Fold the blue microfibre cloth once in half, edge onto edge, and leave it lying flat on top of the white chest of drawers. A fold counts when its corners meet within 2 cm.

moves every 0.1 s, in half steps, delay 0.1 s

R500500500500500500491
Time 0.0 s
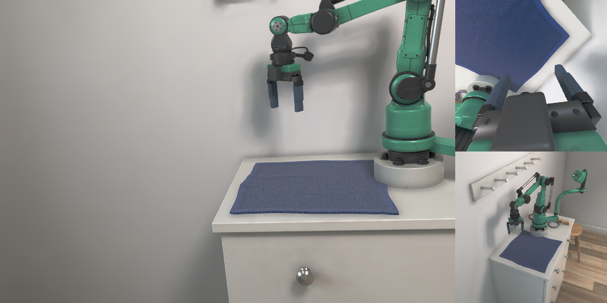C516 R527562541500600500444500583076

R494508509500508500500
R486520526500522500482
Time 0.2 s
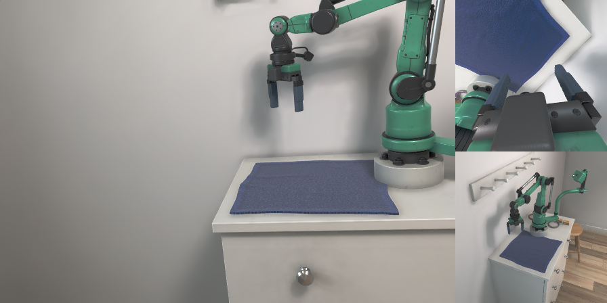C516 R527562541500600500445500583076

R480530536500532500500
R477534538500534500490
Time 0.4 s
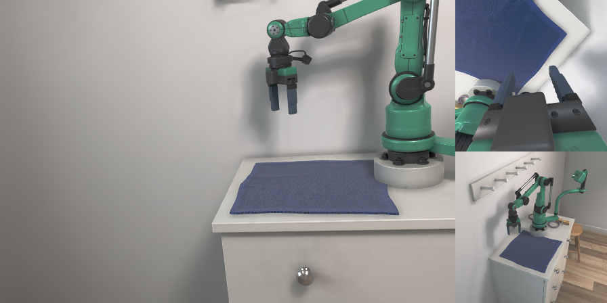C516 R525566545500600500456500590058

R478536536500534500500
R478536536500534500491
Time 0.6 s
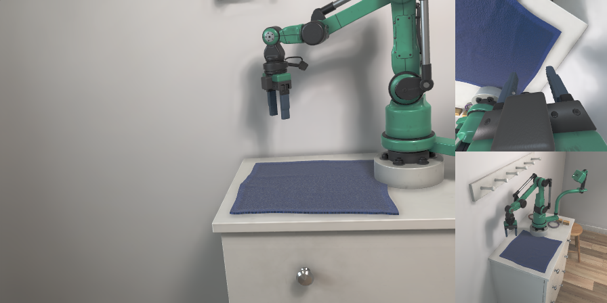C516 R522569549500600500468500595048

R480538534500534500500
R480540533500534500494
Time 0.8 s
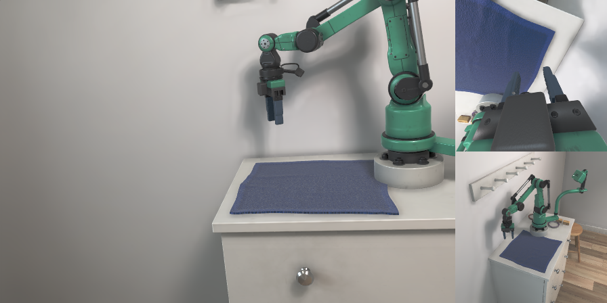C516 R520572552500600500477500597039

R481542529500534500500
R484544527502534500500
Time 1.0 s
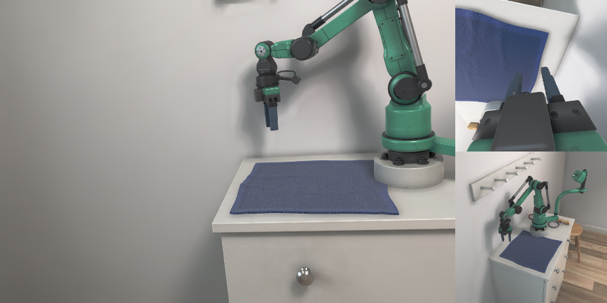C516 R518577555500600500489501599033

R486546526502534500500
R487548520500534500500
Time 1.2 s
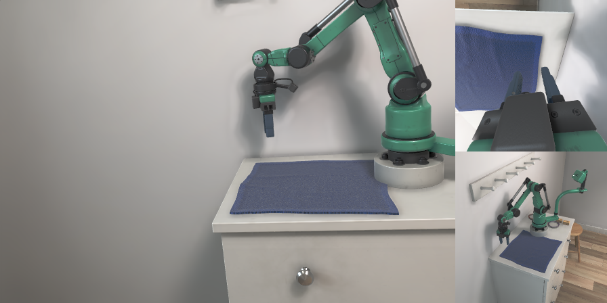C516 R517582558500600500501500600033

R491550514500532500500
R494548509500528500500
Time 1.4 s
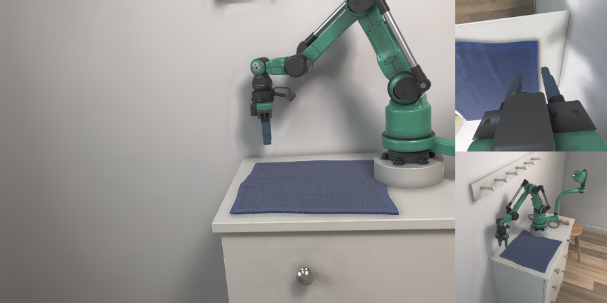C516 R516587560500600500514500599033

R497536505500520500500
hold
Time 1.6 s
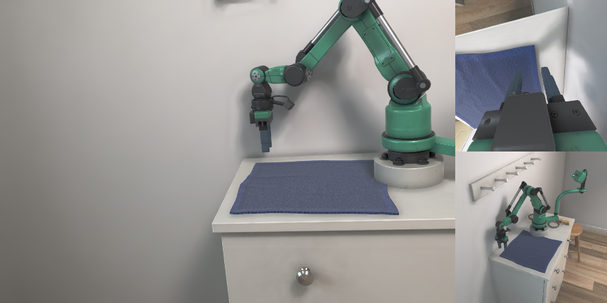C516 R515592561500600500523500597033

hold
R500500500
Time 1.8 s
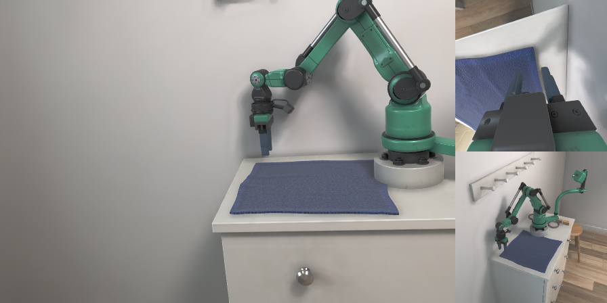C516 R515593561500600500525500597033

hold
R502518502
R502544502
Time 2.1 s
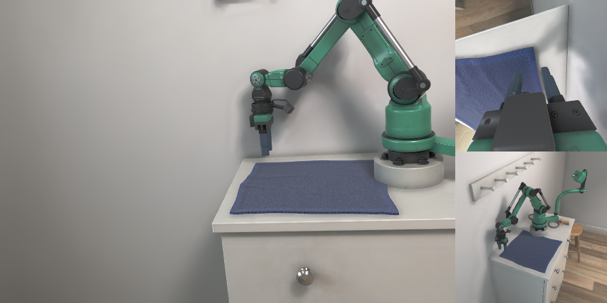C516 R515593561500600500525500597033

R502548502
R502530500500500500490
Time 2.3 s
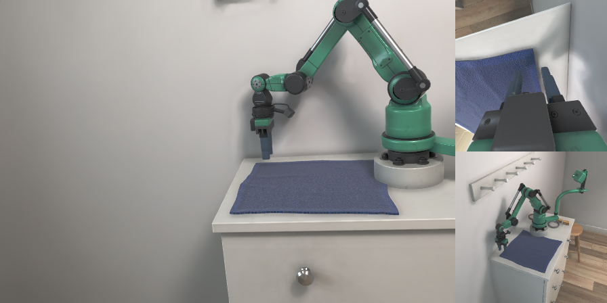C516 R515597561500600500525500597033

R500514498
R498504491500502500480
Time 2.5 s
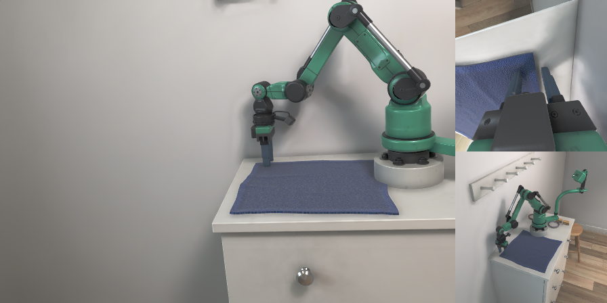C516 R515601561500600500525500597033

R497504487
R497504487500500500479
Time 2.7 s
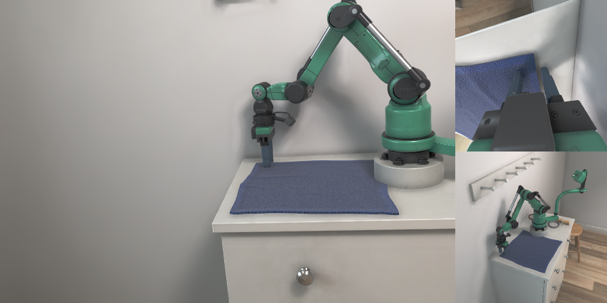C516 R515601561500600500526500597020

R498504489
R498504491
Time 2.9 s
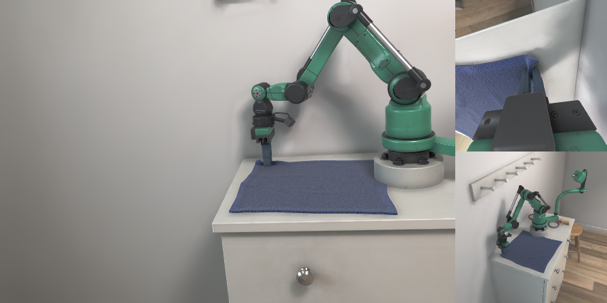C516 R515601559500600500526500597004

hold
hold
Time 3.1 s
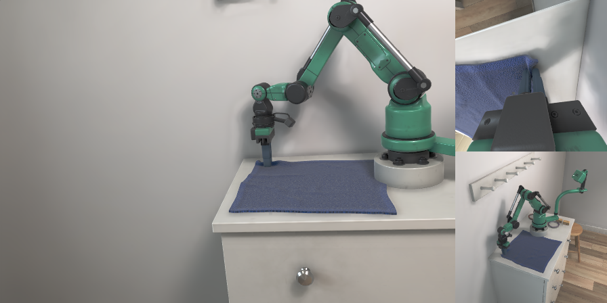C516 R515601559500600500526500597004

R499500496
R502480490
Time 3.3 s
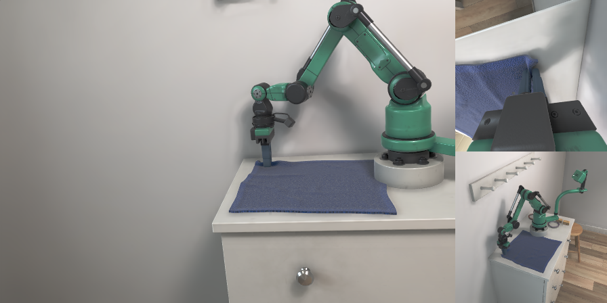C516 R515601558500600500526500597004

R508458483
R510434472
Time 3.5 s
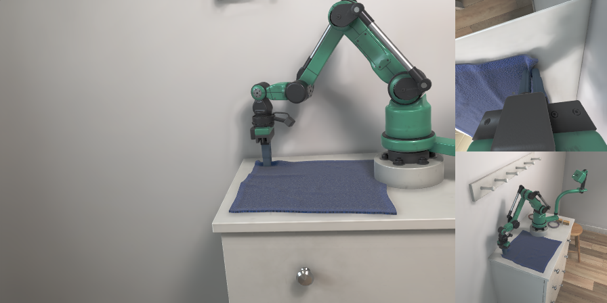C516 R515598557500600500526500597004

R512420457
R509422443
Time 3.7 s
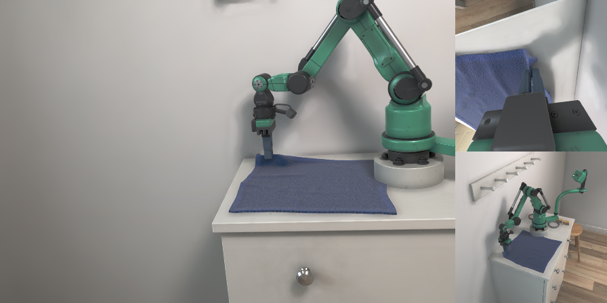C516 R516593555500600500526500597004

R504428429
R496440419500502500500
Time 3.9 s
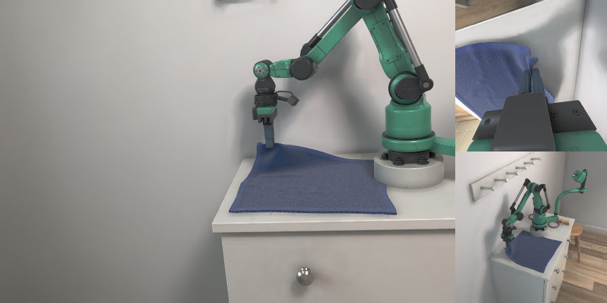C516 R517584549500600500526500597004

R486452415
R479468409
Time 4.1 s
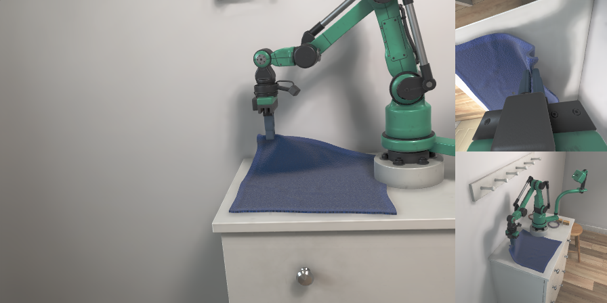C516 R516578541500600500526500597004

R474482406
R466500404
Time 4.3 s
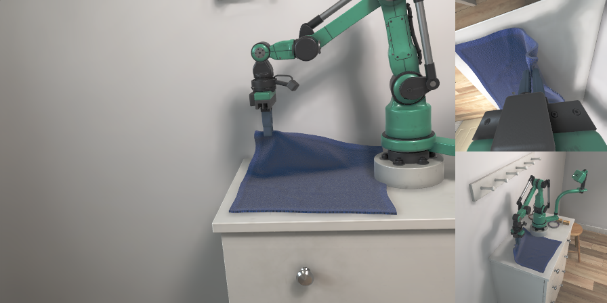C516 R514574531500600500527500596004

R461516409
R458532411
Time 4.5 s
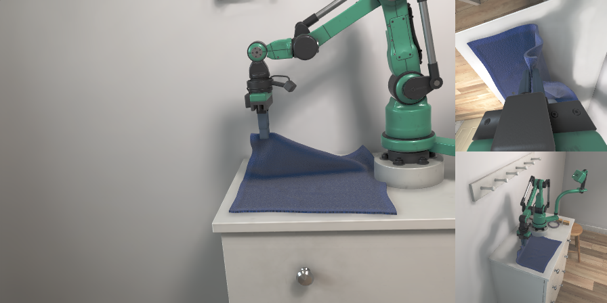C516 R510574519500600500527500596004

R459542417
R458554423
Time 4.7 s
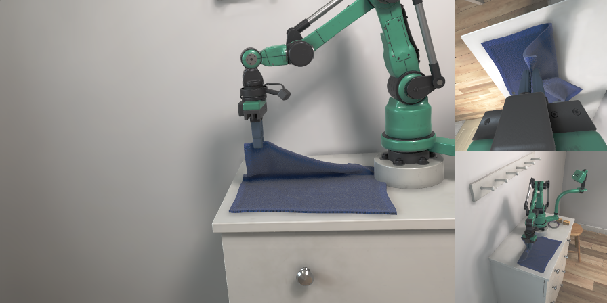C516 R506578510500600500527500596004

R460560430500502500500
R466566443
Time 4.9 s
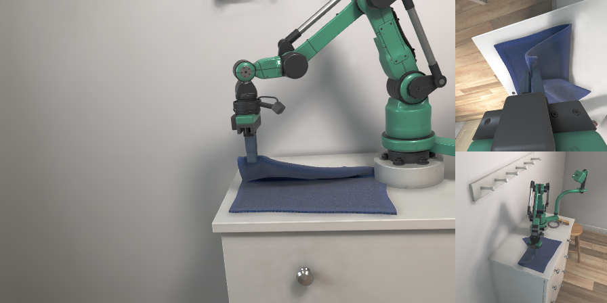C516 R502582504500600500527500596004

R471566457
R478554470
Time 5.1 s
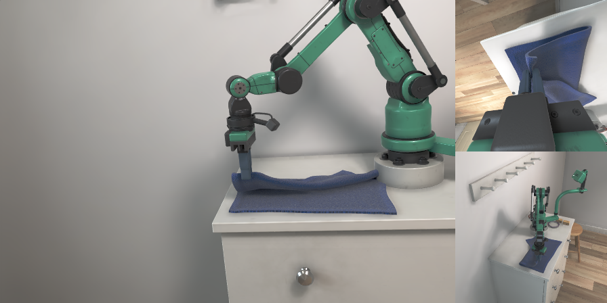C516 R499589497500600501527499596004

R485538482
R492520492
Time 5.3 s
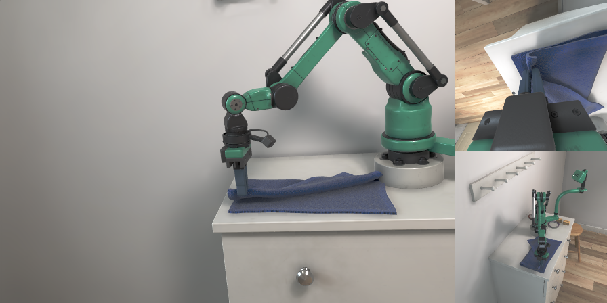C516 R496596493500600500527500596004

hold
hold
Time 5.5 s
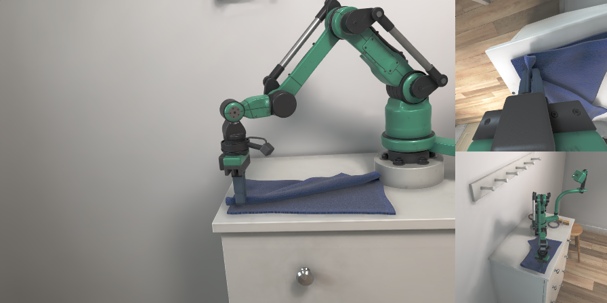C516 R495597493500600500527500596004

hold
hold
R500510500
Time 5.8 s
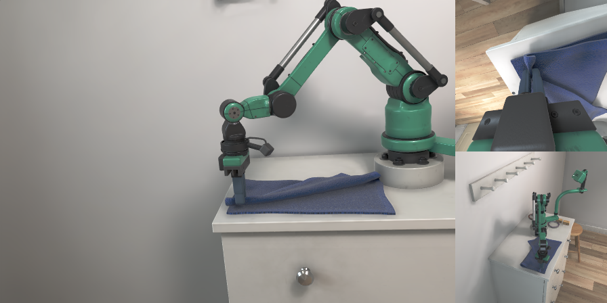C516 R495597493500600500527500596004

R498520498
R488516489
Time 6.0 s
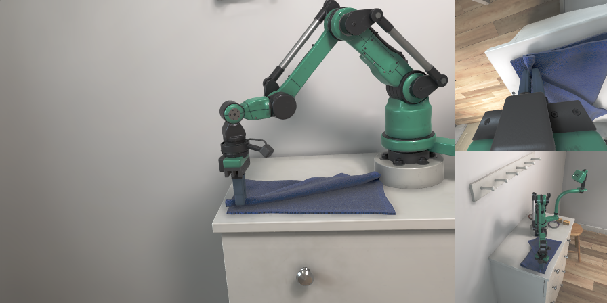C516 R495599493500600500527500596004

R476506478
R471502473
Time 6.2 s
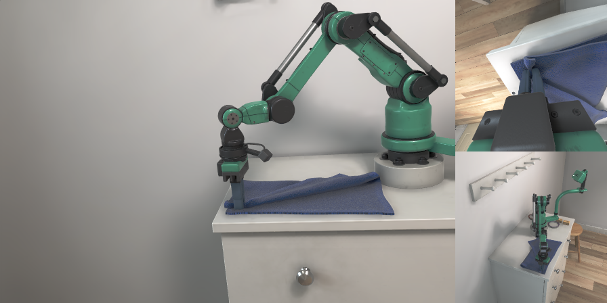C516 R493600491501600500527499596004

R471500473
R482494482
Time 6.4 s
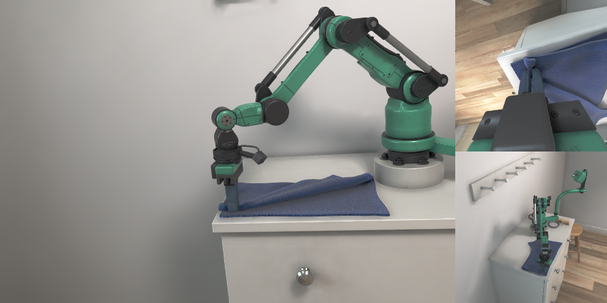C516 R491600489501600500527499596004

R494488492500500502524
R500490498
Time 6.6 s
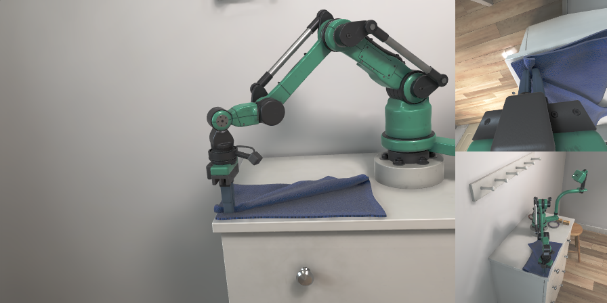C516 R489599487500600500527500596004

hold
hold
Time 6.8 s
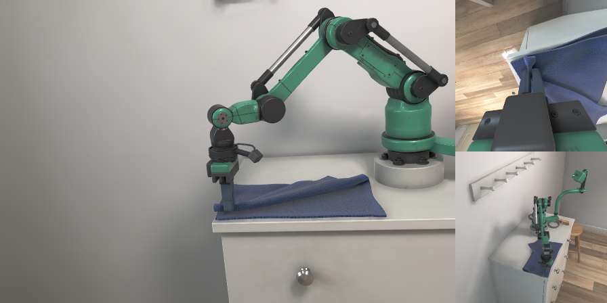C516 R489598487500600500527500596021

hold
hold
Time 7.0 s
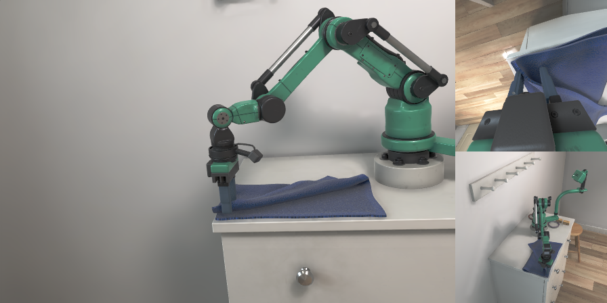C516 R489598487500600500527500596028

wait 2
R507470506501494496500
R518440512500486492500
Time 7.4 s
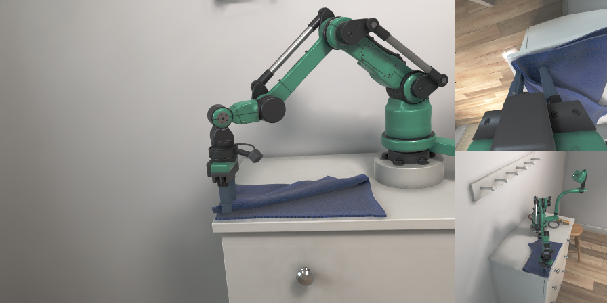C516 R489598487500600500527500596028

R536432524501478488500
R554442535503470486500
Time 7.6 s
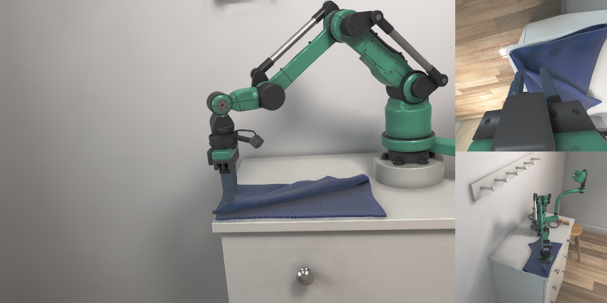C516 R492590489503600500521499598028

R567456542503466486500
R572468545502466484503
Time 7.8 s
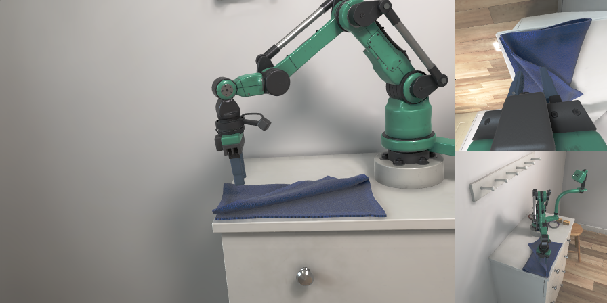C516 R500584494509600503506497600028

R575480548502466482500
R577488550503466484500
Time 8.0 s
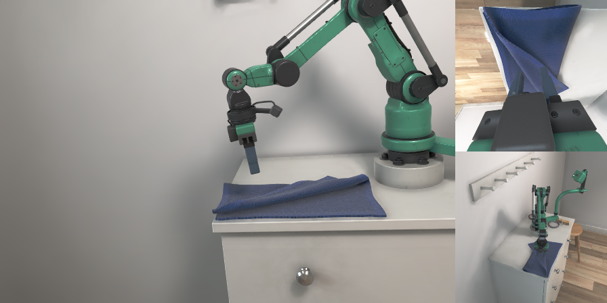C516 R508581499515599505493496600028

R577496550503468484500
R575502548503468484504
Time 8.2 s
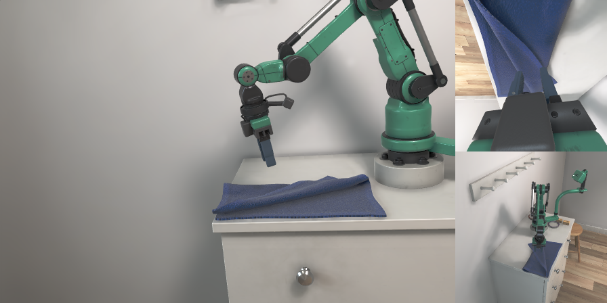C516 R514581503518598507484496599030

R577510550504466482500
R577518550504466482500
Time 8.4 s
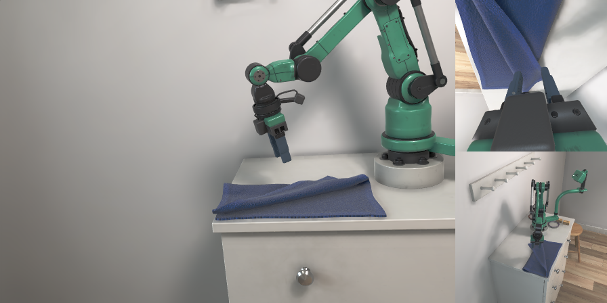C516 R524582509524596512469496595032

R572526547503466484500
R569534542503468484500
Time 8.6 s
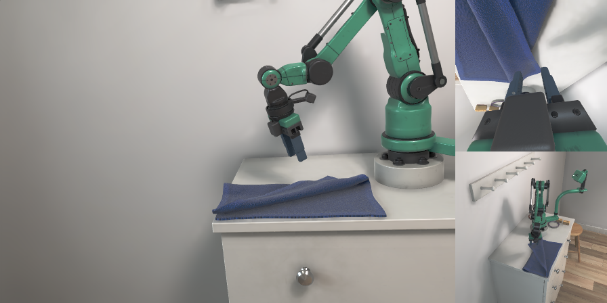C516 R532584514528595516457497590032

R554544533503472486500
R534548522502480490500
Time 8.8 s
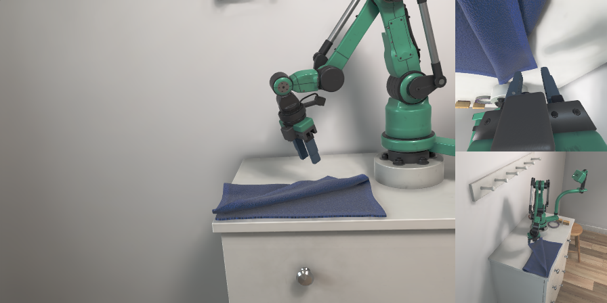C516 R538589518531593520448499585032

R518534512501488494500
hold
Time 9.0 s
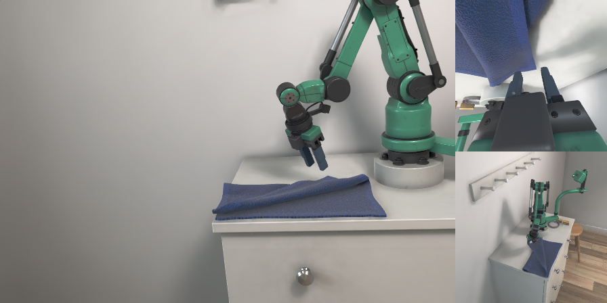C516 R540593520532592522444500583032

hold
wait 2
R500526500
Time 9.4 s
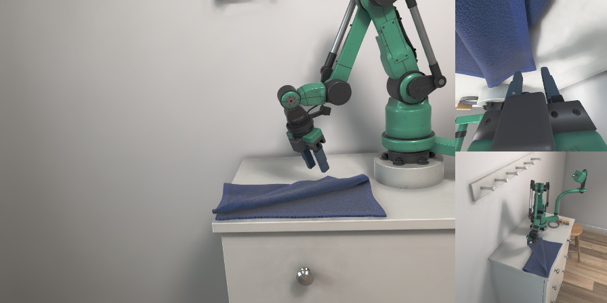C516 R540593520532592522443500582032

R500548502
R500542502
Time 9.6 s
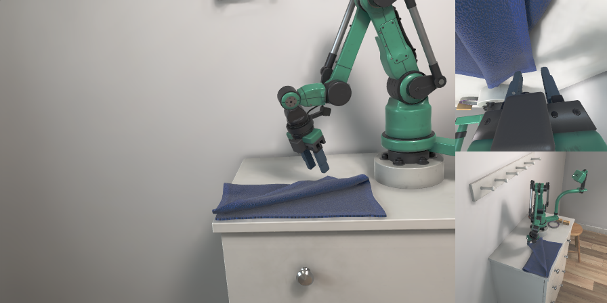C516 R540595520532592522443500583032

R500522500500498500490
R503508495
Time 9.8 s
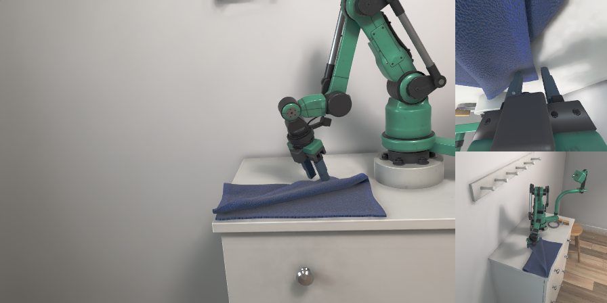C516 R540600520532592522444500583032

R504504491500500500480
R506504491
